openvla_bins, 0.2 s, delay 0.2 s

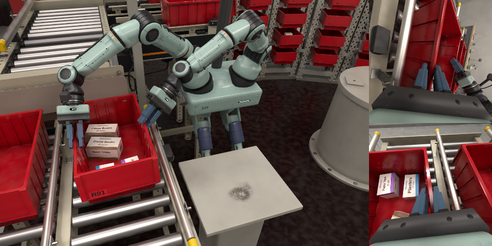R -343 67 840, 14 98 -17, -94 8 -34, 18. L -139 -2 923, -59 80 -10, -58 -51 -64, 19. Camera 787, 0 -80 -60

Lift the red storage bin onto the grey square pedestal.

127 126 126 128 128 128 0 129 124 126 128 128 128 1
